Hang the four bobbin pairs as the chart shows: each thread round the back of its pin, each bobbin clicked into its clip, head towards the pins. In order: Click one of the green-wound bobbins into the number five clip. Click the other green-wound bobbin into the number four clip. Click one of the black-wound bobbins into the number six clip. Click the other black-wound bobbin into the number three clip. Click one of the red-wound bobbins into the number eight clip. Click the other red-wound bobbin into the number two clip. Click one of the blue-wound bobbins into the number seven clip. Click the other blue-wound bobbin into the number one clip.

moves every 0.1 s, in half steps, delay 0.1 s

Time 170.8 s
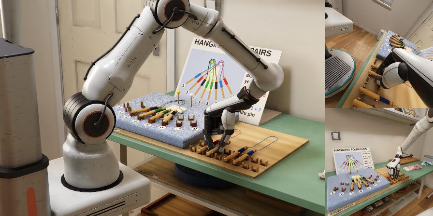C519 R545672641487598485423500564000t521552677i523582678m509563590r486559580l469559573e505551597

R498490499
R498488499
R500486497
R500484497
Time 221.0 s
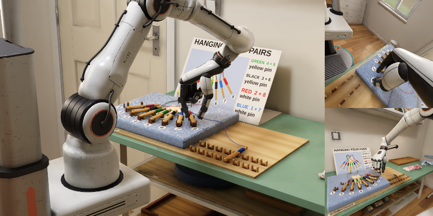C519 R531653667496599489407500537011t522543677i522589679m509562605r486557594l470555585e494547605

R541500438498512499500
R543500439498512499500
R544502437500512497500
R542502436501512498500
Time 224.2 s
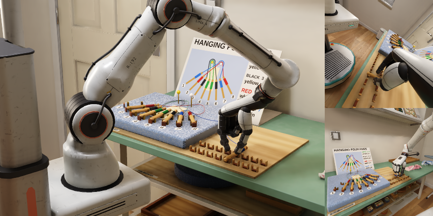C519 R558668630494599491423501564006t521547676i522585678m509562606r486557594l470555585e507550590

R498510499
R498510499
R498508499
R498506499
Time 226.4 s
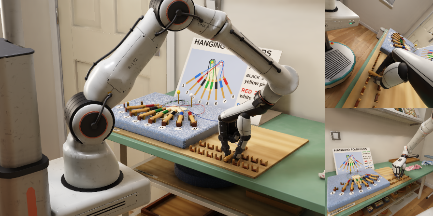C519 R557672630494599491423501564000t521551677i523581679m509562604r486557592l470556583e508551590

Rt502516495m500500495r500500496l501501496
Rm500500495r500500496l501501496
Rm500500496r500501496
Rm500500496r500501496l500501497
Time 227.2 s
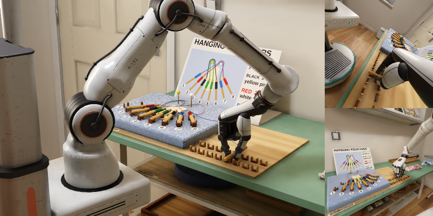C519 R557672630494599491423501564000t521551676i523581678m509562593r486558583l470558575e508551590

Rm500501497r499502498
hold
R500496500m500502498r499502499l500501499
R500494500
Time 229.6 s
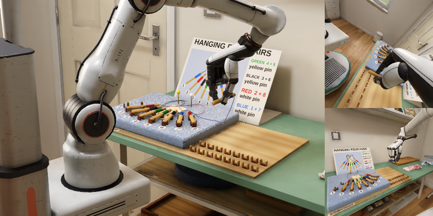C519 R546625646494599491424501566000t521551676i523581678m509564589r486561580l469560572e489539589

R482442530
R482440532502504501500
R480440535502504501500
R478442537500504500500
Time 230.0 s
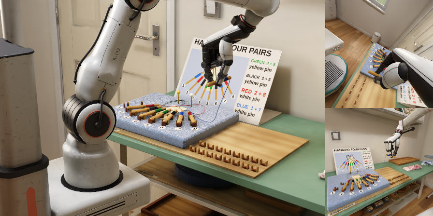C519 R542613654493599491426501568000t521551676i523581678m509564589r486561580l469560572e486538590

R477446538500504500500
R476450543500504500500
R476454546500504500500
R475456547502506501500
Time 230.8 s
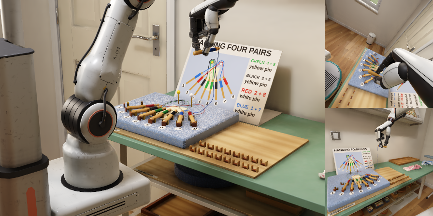C519 R533595673493599490431502573000t521551676i523581678m509564589r486561580l469560572e483539595

R477468551503506500500
R477468551500506500500
R474470554500506500500
R474476554503508500500
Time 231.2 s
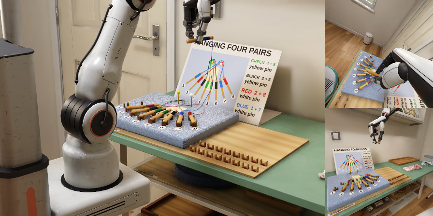C519 R527587687492599490435503576000t521551676i523581678m509564589r486561580l469560572e484541601

R474478557503508500500
R477482560501508498500
R479488564501508498500
R480490562503510500500
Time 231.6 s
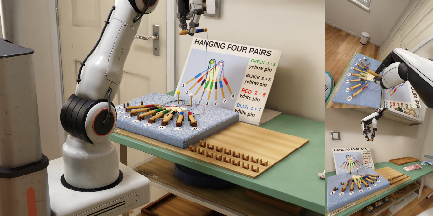C519 R522584701492599490440504580000t521551676i523581678m509564589r486561580l469560572e485544608

R481492555503510500500
R485494545503508497500
R488496532503506497500
R493498520503504500500
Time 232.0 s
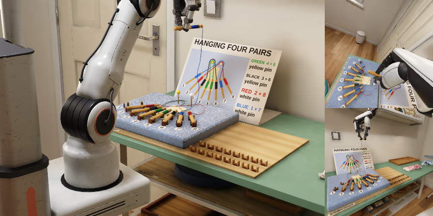C519 R519583710493599490444504583000t521551676i523581678m509564589r486561580l469560572e486547613

hold
R500498500
hold
hold
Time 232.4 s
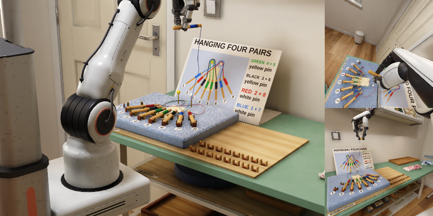C519 R519583711492599491445503583000t521551676i523581678m509564589r486561580l469560572e486548614

hold
hold
R501498496
R502498494
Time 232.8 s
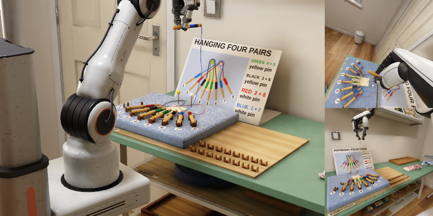C519 R519583711492599491445503583000t521551676i523581678m509564589r486561580l469560572e486548614

hold
hold
hold
hold
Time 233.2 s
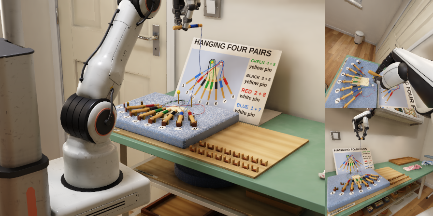C519 R519583711492599491445503583000t521551676i523581678m509564589r486561580l469560572e486547614

hold
hold
hold
hold
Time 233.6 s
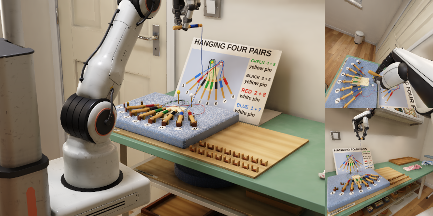C519 R519583711492599491445503583000t521551676i523581678m509564589r486561580l469560572e486548614

Rt503515496
hold
hold
hold
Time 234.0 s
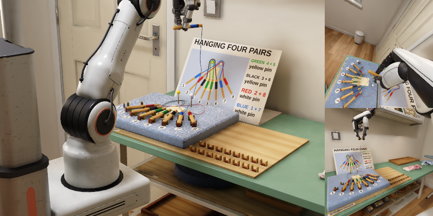C519 R519583711492599491445503583000t522551677i523581678m509564589r486561580l469560572e486548614

hold
hold
hold
hold
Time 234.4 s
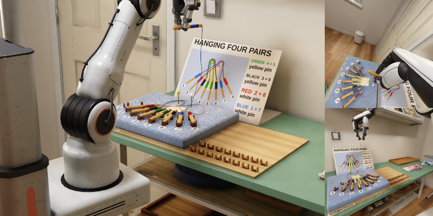C519 R519583711492599491445503583000t522551677i523581678m509564589r486561580l469560572e486548614

hold
hold
hold
hold
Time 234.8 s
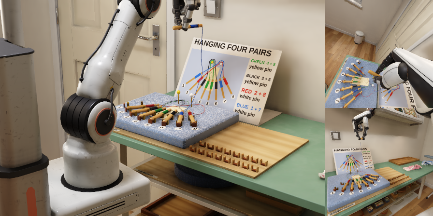C519 R519583711492599491445503583000t522551677i523581678m509564589r486561580l469560572e486548614

hold
hold
hold
hold
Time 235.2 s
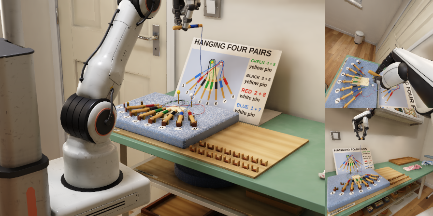C519 R519583711492599491445503583000t522551677i523581678m509564589r486561580l469560572e486548614

hold
hold
R500500497
R501508498500502500500
R504520498500502497500
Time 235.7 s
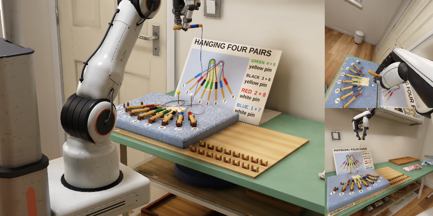C519 R519584711492599491445503583000t522551677i523581678m509564589r486561580l469560572e486547614

R506532500500504497500
R507542504498506499500
R509550505498506499500
R509552505501504498500
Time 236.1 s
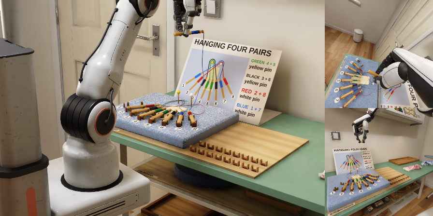C519 R521592712493599490448505585000t522551677i523581678m509564589r486561580l469560572e485547613

R506548508501504498500
R505546512501506498500
R500546516
R497546516501504498500
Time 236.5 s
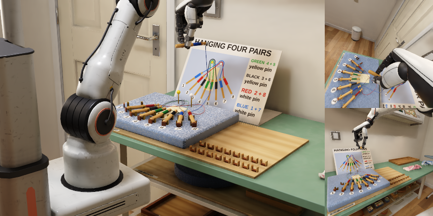C519 R522603715493599490451505587000t522551677i523581678m509564589r486561580l469560572e485547613

R494546519500504497500
R493546520498506499500
R490542523500506500500
R489538525501506498500
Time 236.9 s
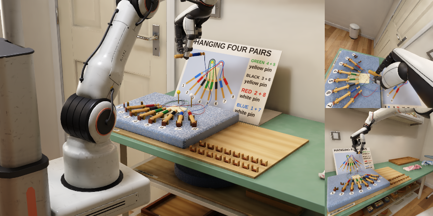C519 R521614719493599488454507588000t522551677i523581678m509564589r486561580l469560572e485549616

R487534524
R487528521503504500500
R491518516503504500500
R494508510
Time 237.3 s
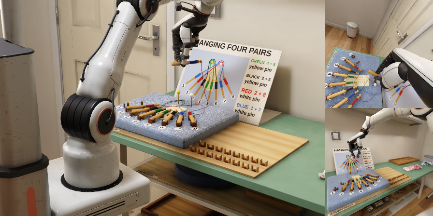C519 R518621725493599489457507590000t522551677i523581678m509564589r486561580l469560572e485550619

hold
hold
hold
R500498497
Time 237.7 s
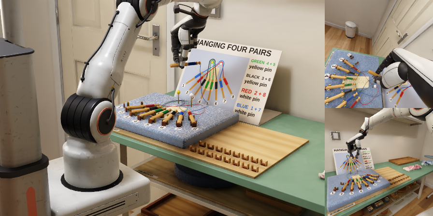C519 R518622726493599489457507590000t522551677i523581678m509564589r486561580l469560572e484550619

hold
hold
hold
hold
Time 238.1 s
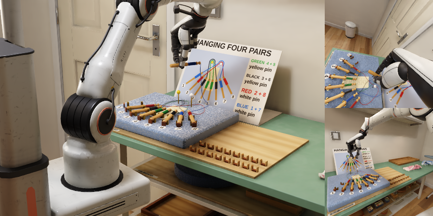C519 R518622726493599490457506590000t522551677i523581678m509564589r486561580l469560572e484550619

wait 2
R494504500500502500500
R485512505500504500500
R475522510498504499500
R471528512498506499500
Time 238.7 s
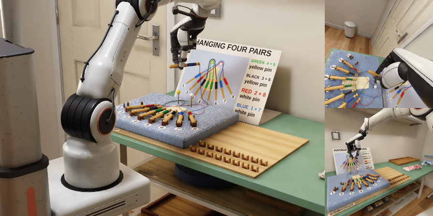C519 R515625728493599489459507591000t522551677i523581678m509564589r486561580l469560572e483550619

R468532512500508500500
R468532509501510498500
R465530504501510498500
R464530498501510498500
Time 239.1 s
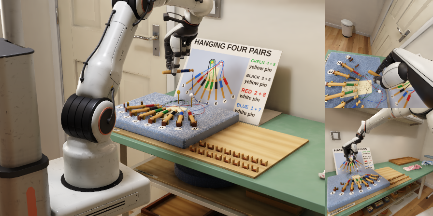C519 R509632730493599489465508593000t522551677i523581678m509564589r486561580l469560572e480548619

R463530491500510500500t502516495
R459528486500512500500
R458526485500512500500
R459522486501510498500
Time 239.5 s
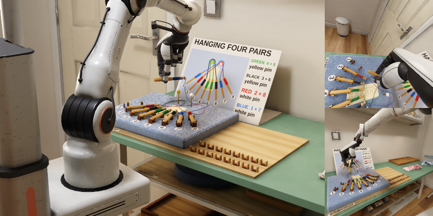C519 R500639729492599489473509596000t522551677i523581678m509564589r486561580l469560572e475545616

R458522487501510498500
R460522491500510500500
R459522496500510500500
R456520502500510500500
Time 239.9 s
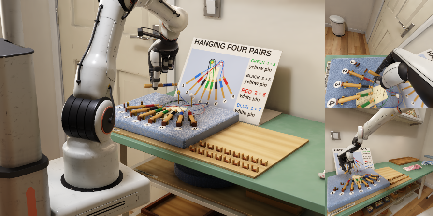C519 R490645727491599489481509598000t522551677i523581678m509564589r486561580l469560572e470542613

R455518506498510499500
R455520509498508499500
R457524507500508500500
R461524508500508500500
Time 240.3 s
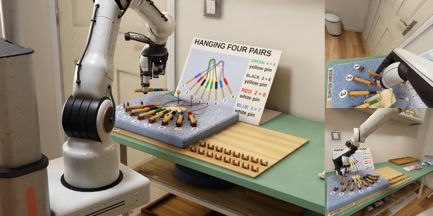C519 R482649729491599489487510599000t522551677i523581678m509564589r486561580l469560572e467542614

R467522508
R473520506500502500500
R480514501500502500500
R489508501
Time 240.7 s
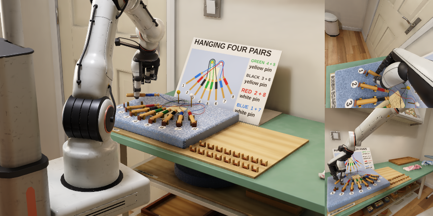C519 R475654731490599488491511599000t522551677i523581678m509564589r486561580l469560572e465543616

R494502500
hold
hold
R500498497
